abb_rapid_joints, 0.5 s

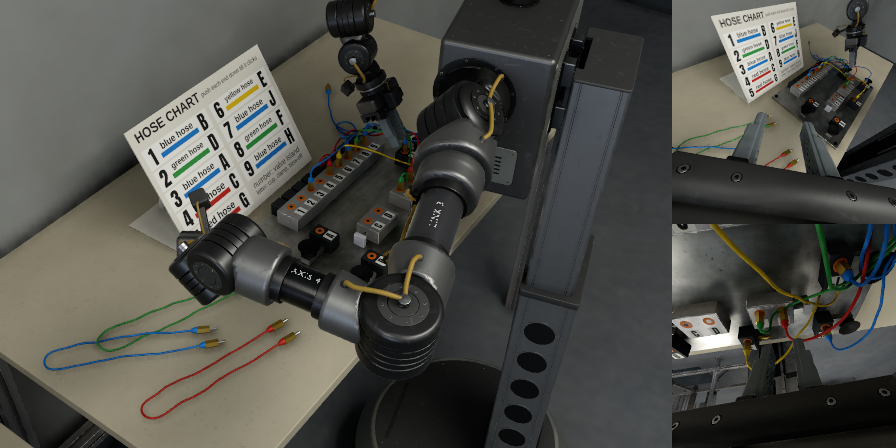R joints 84 26 -108 126 -68 13 17, 275 -151 151, -50 7 -87, -14 -99 0, 22. L joints 128 101 -123 111 -57 44 -133, 385 436 329, 30 -81 -50, -94 -34 0, 40. Torso joints 875. Base. Camera -114 1291 1232, 26 -70 -67, -93 -36 1
T_ROB_R: MoveAbsJ [84.5,25.8,-107.9,125.7,-67.7,13.1,16.5], vmax, fine, tool0;
T_ROB_R: g_MoveTo 22.4;
T_ROB_L: MoveAbsJ [128.2,100.9,-123.2,110.7,-57.1,43.7,-133.1], vmax, fine, tool0;
T_ROB_L: g_MoveTo 40.5;
Set_torso [874.9];
Set_base [0.0,0.0,0.0];

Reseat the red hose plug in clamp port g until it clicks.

T_ROB_R: MoveAbsJ [82.2,25.1,-110.1,123.7,-66.8,10.6,14.1], vmax, fine, tool0;
T_ROB_L: MoveAbsJ [128.3,100.9,-123.0,110.8,-57.3,43.7,-133.0], vmax, fine, tool0;
Set_torso [873.6];
